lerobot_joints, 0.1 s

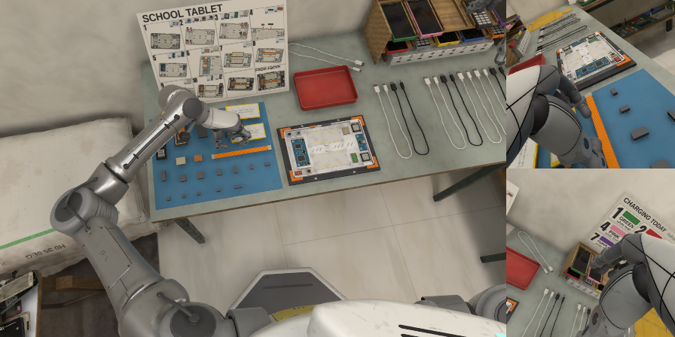R joints 82 81 -42 96 -95 92 -146, 592 -324 465, 0 0 -100, 100 0 0, 104, tips 9 -10 133, 25 112 135, 7 113 135, -11 113 131. L joints 46 52 -46 97 105 -69 -38, 584 177 52, -23 -11 -97, -13 99 -9, 17, tips 16 -28 122, 18 -74 124, 7 -47 80, -11 -44 71. Torso joints 731. Base. Camera 159 132 956, 36 -1 -93, -6 -100 -1
{"right_j1.pos": 82.4, "right_j2.pos": 81.0, "right_j3.pos": -41.5, "right_j4.pos": 95.9, "right_j5.pos": -95.3, "right_j6.pos": 91.7, "right_j7.pos": -145.6, "right_grip.pos": 100, "right_thumb_x.pos": 8.8, "right_thumb_y.pos": -9.9, "right_thumb_z.pos": 133.1, "right_index_x.pos": 24.9, "right_index_y.pos": 112.2, "right_index_z.pos": 134.9, "right_middle_x.pos": 6.5, "right_middle_y.pos": 112.7, "right_middle_z.pos": 135.3, "right_ring_x.pos": -11.4, "right_ring_y.pos": 113.1, "right_ring_z.pos": 131.3, "left_j1.pos": 46.1, "left_j2.pos": 52.0, "left_j3.pos": -45.8, "left_j4.pos": 97.4, "left_j5.pos": 104.6, "left_j6.pos": -69.0, "left_j7.pos": -38.3, "left_grip.pos": 16, "left_thumb_x.pos": 15.9, "left_thumb_y.pos": -27.6, "left_thumb_z.pos": 122.4, "left_index_x.pos": 17.6, "left_index_y.pos": -74.2, "left_index_z.pos": 123.9, "left_middle_x.pos": 7.2, "left_middle_y.pos": -47.1, "left_middle_z.pos": 79.9, "left_ring_x.pos": -10.8, "left_ring_y.pos": -43.9, "left_ring_z.pos": 71.3, "t1.pos": 731.2, "forward.pos": 0.0, "left.pos": 0.0, "turn_left.pos": 0.0}

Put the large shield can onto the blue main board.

{"right_j1.pos": 82.4, "right_j2.pos": 81.0, "right_j3.pos": -41.5, "right_j4.pos": 96.0, "right_j5.pos": -95.4, "right_j6.pos": 91.7, "right_j7.pos": -145.6, "right_grip.pos": 100, "right_thumb_x.pos": 8.8, "right_thumb_y.pos": -9.9, "right_thumb_z.pos": 133.1, "right_index_x.pos": 24.9, "right_index_y.pos": 112.2, "right_index_z.pos": 134.9, "right_middle_x.pos": 6.5, "right_middle_y.pos": 112.7, "right_middle_z.pos": 135.4, "right_ring_x.pos": -11.4, "right_ring_y.pos": 113.0, "right_ring_z.pos": 131.4, "left_j1.pos": 44.3, "left_j2.pos": 56.3, "left_j3.pos": -44.3, "left_j4.pos": 95.6, "left_j5.pos": 108.3, "left_j6.pos": -71.6, "left_j7.pos": -43.5, "left_grip.pos": 16, "left_thumb_x.pos": 16.4, "left_thumb_y.pos": -28.0, "left_thumb_z.pos": 122.4, "left_index_x.pos": 17.7, "left_index_y.pos": -74.2, "left_index_z.pos": 123.9, "left_middle_x.pos": 7.2, "left_middle_y.pos": -47.1, "left_middle_z.pos": 80.0, "left_ring_x.pos": -10.8, "left_ring_y.pos": -43.9, "left_ring_z.pos": 71.4, "t1.pos": 731.8, "forward.pos": 0.0, "left.pos": -0.1, "turn_left.pos": 0.0}
